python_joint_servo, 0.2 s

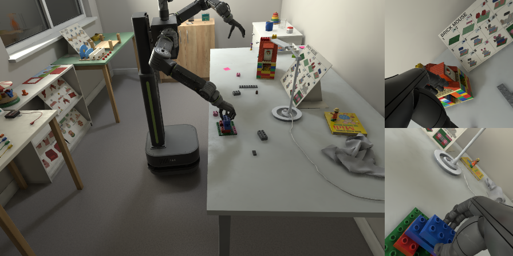R joints 90 105 -117 79 124 -32 -44, 340 -654 808, 1 0 -100, 100 -6 1, 26, tips 13 19 104, 20 58 105, 5 58 105, -9 36 47, -18 35 43. L joints 117 11 -98 95 79 -81 86, 516 -58 1071, 0 0 -100, -100 0 0, 81, tips 13 10 103, 18 -89 104, 3 -90 105, -11 -90 102, -24 -88 86. Torso joints 665. Base. Camera 104 -1810 1527, 4 84 -55, 99 -8 -6
right.servo_j([1.579, 1.824, -2.044, 1.371, 2.162, -0.557, -0.768])
right.gripper.move(0.026)
right.move_thumb(0.013, 0.019, 0.104)
right.move_index(0.020, 0.058, 0.105)
right.move_middle(0.005, 0.058, 0.105)
right.move_ring(-0.009, 0.036, 0.047)
right.move_little(-0.018, 0.035, 0.043)
left.servo_j([2.037, 0.191, -1.714, 1.657, 1.378, -1.412, 1.495])
left.gripper.move(0.081)
left.move_thumb(0.013, 0.010, 0.103)
left.move_index(0.018, -0.089, 0.104)
left.move_middle(0.003, -0.090, 0.105)
left.move_ring(-0.011, -0.090, 0.102)
left.move_little(-0.024, -0.088, 0.086)
torso.move(0.665)
base.move(0.000, 0.000, 0.000)

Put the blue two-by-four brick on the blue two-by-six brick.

right.servo_j([1.578, 1.824, -2.048, 1.373, 2.164, -0.552, -0.767])
right.gripper.move(0.012)
right.move_thumb(0.014, 0.035, 0.101)
right.move_index(0.019, 0.050, 0.103)
right.move_middle(0.005, 0.050, 0.102)
right.move_little(-0.018, 0.034, 0.043)
